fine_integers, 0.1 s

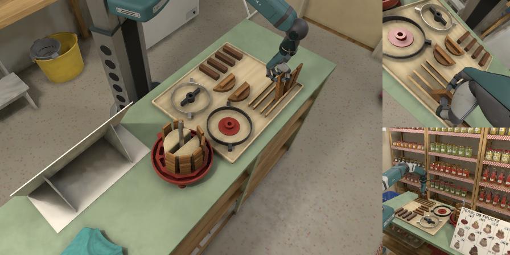R 729 -97 110, 51 -17 -84, -81 24 -53, 8, tips 18 30 106, 18 61 108, 7 45 63. Base. Camera 720 -993 992, -22 52 -83, 92 39 0
72941,-9700,10950,-16340,22060,-6533,820,1778,2999,10641,1822,6121,10752,651,4517,6266,0,0,0

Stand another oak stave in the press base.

72694,-9877,12795,-16258,22150,-6557,0,1777,3495,10438,1886,5780,10595,654,4493,6218,7,0,2
